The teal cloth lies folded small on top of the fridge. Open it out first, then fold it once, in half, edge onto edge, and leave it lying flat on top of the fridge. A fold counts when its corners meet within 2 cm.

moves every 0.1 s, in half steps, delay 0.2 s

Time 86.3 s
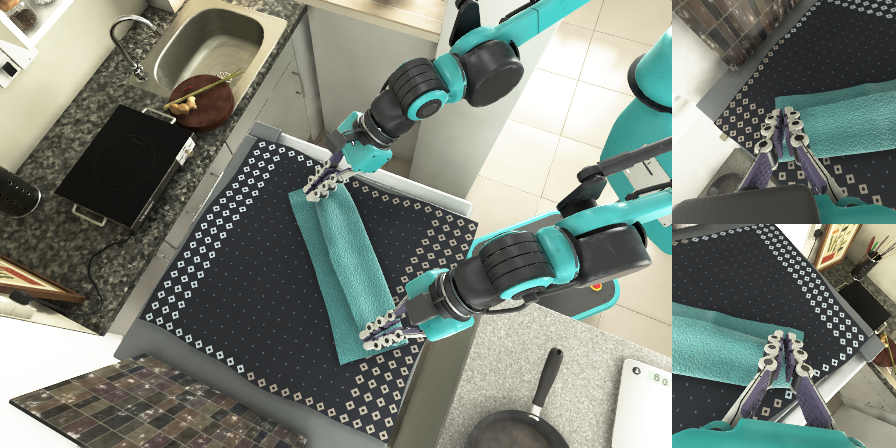C569 R476669330436573476466500594003e611589381 L500670266436573476465500594003e639590305

R503496499
hold
R507492500 L506492501
R507492500 L506492501
L506494501
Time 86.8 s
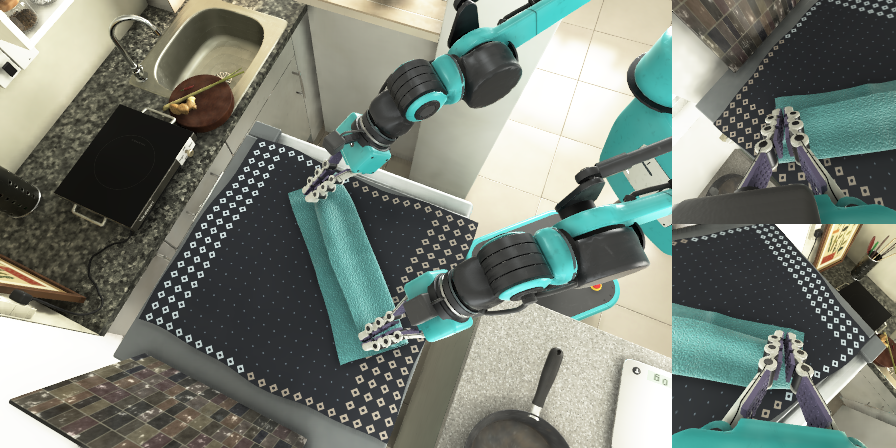C569 R476670330436573476466500594003e611589381 L500670266436573476465500594003e639590305

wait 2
R503496502
hold
R502498501 L500498500
R490506501500504500500 L482504496500504500500
R476514501500508500500 L462514493500506500500
R467522500500510500500 L448522489500508500500
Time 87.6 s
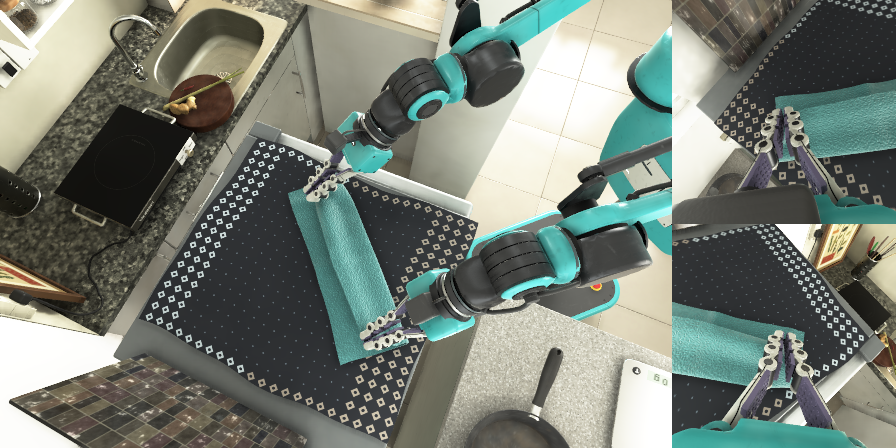C569 R476669330436573476466500594003e611589381 L500670266436573476465500594003e639590305

R463526498500510500500 L446528488500508500500
R471526498 L457528490
R480524497 L472524492499504502500
R491518499 L489518495
R497514501502500501511 L498512496499502502511
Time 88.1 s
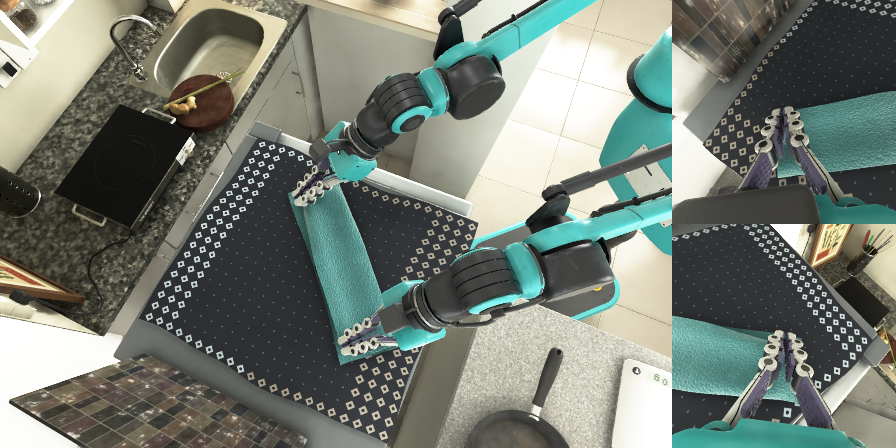C569 R469675329435573480471500596003e606596379 L490675264435574480470500595003e631600302

R499506506 L503506495500500500500
R499502509500500500522 L505502489500500500523
R497498512 L506500487
R498498515500500500512 L507498485500500500513
R496496518 L508498484
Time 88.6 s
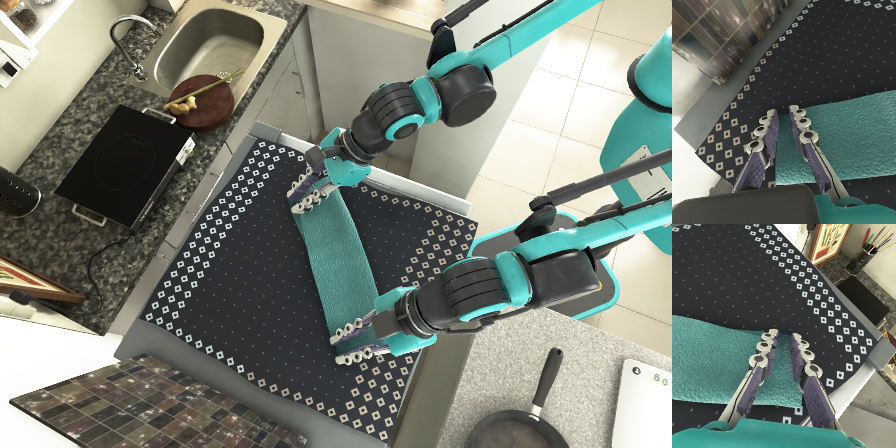C569 R468678330435573480471500596025e604597379 L489678262435573480471500596026e630601301

R497498517 L508498484
hold
R501498506
hold
R503496502
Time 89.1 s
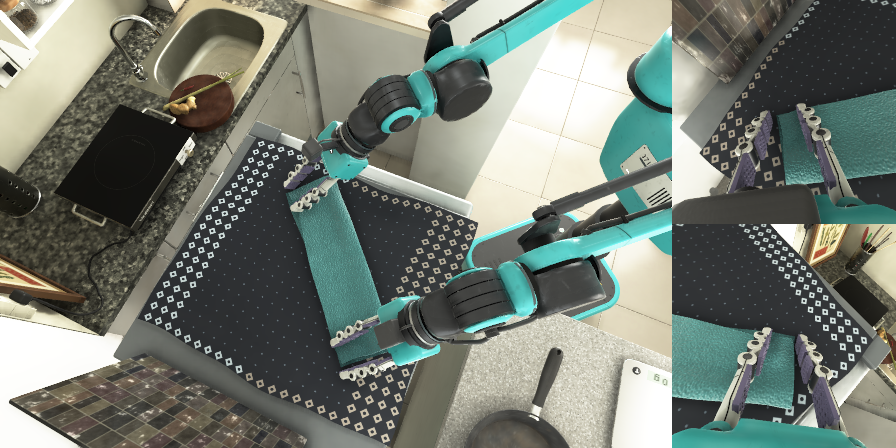C569 R467678333435573480471500596038e604597380 L490678260435573480471500596039e630601300

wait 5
R502498501
hold
hold
R503478502 L506478499
R507458504 L510458499
R519436507 L520436506
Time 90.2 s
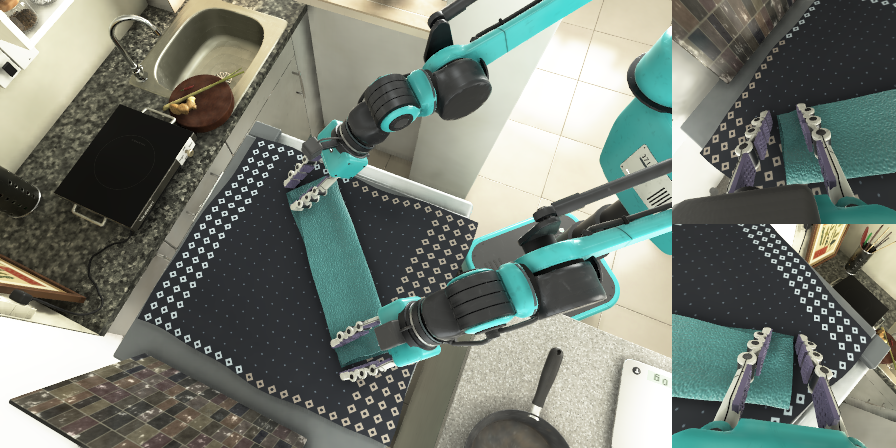C569 R467677333435573480471500596038e604597380 L490678259435573480471500596038e630601300

R535424508 L533424516
R552416511 L546414524
R560410514 L555410530
R564408514 L558410532
R561414512 L555414532
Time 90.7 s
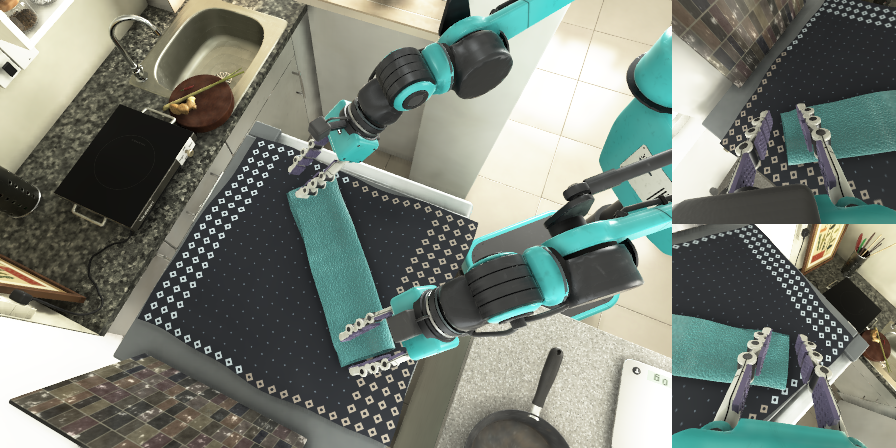C569 R472665335435573481471500596038e610590382 L495665261435573480471500596038e636594302

R542438508 L540440523
R523466505 L521466511
hold
L498498499
L500498500
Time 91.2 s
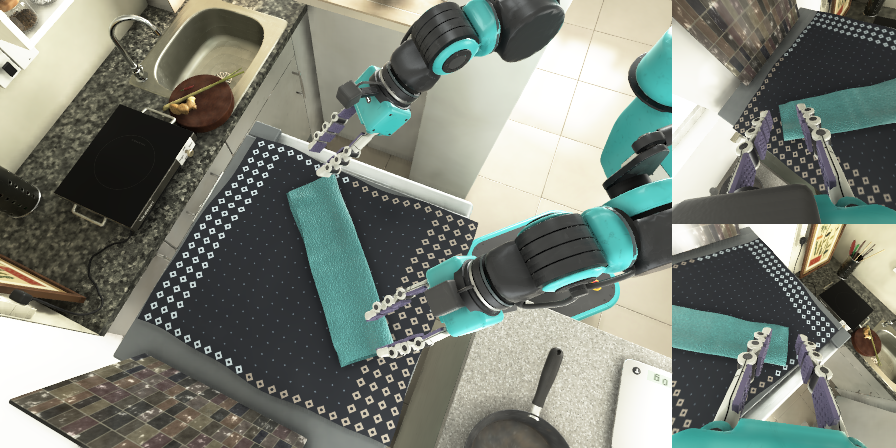C569 R482651337435573481471500596038e621581386 L504652266435573480471500596038e647584306

hold
hold
hold
R506494501 L506496501
L504496500
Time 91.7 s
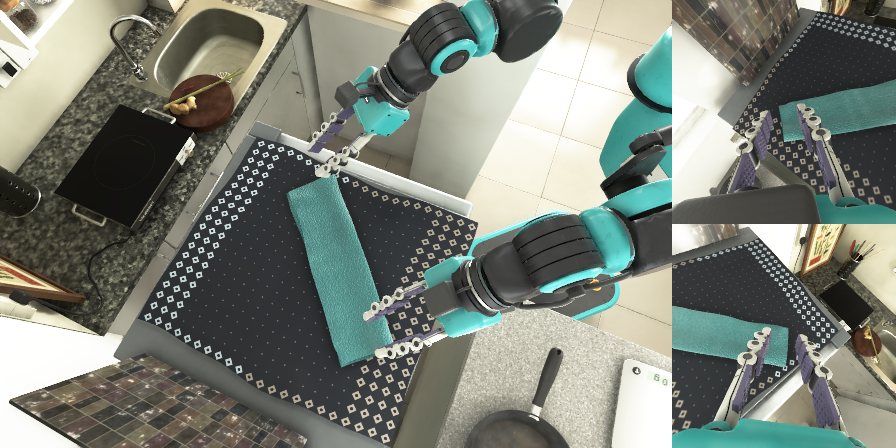C569 R482651337435573481471500596038e621581386 L504652266435573480471500596038e647584306

R504496500
hold
hold
L503496502
hold
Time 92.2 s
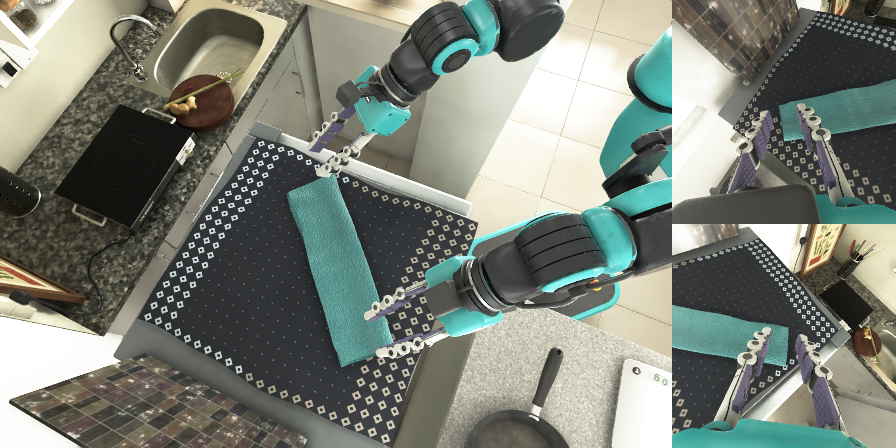C569 R482651337435573481471500596038e622581386 L504652266435573480471500596038e647583306

hold
hold
hold
hold
hold
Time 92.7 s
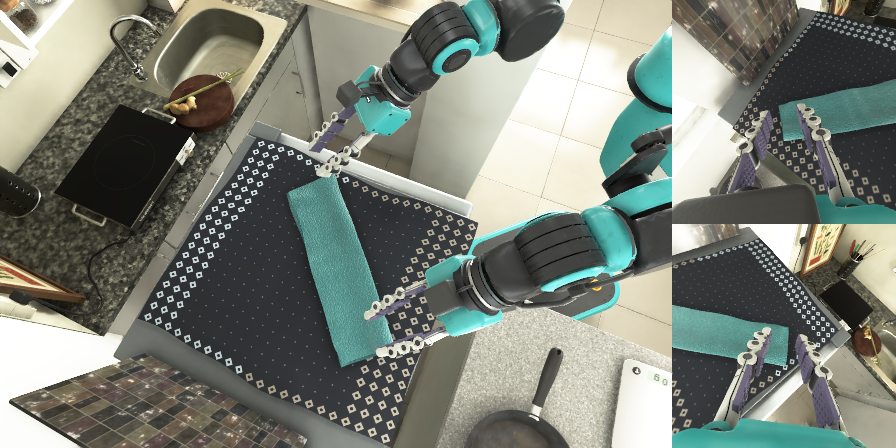C569 R482651337435573481471500596038e622581386 L504652266435573480471500596038e647583306

hold
hold
hold
hold
hold
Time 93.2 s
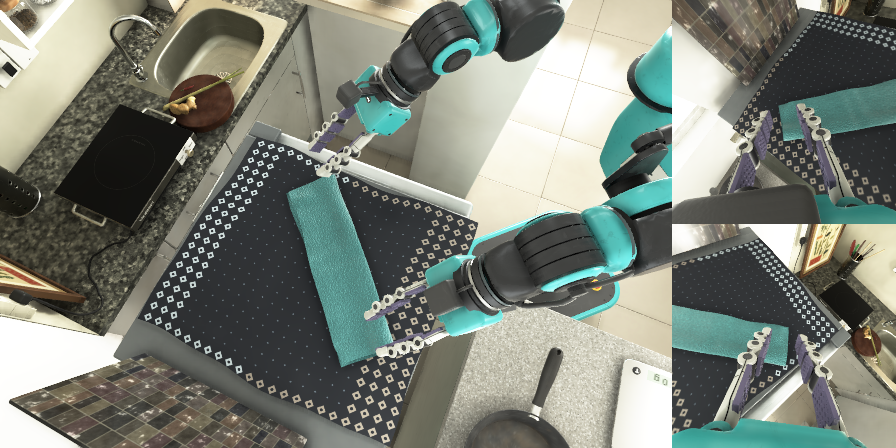C569 R482651337435573481471500596038e622581386 L504652267435573480471500596038e647583306

done
